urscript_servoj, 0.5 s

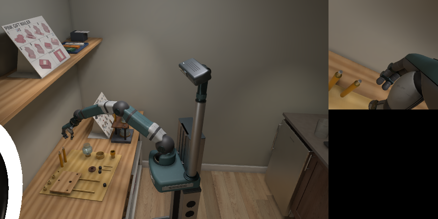R joints 35 53 64 26 0, 673 -414 225, -1 1 -100, 82 -58 -1, 31, tips 15 24 124, 24 70 125, 7 70 126. Torso joints 706. Base. Camera 357 1150 1252, -21 -86 -47, -98 22 4
servoj([0.6140, 0.9330, 1.1094, 0.4611, 0.0013])
rq_move(172)
set_thumb([0.015, 0.024, 0.124])
set_index([0.024, 0.070, 0.125])
set_middle([0.007, 0.070, 0.126])
set_torso([0.706])
set_base([0.000, 0.000, 0.0000])

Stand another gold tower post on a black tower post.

servoj([0.5039, 1.0941, 0.9349, 0.4698, 0.0029])
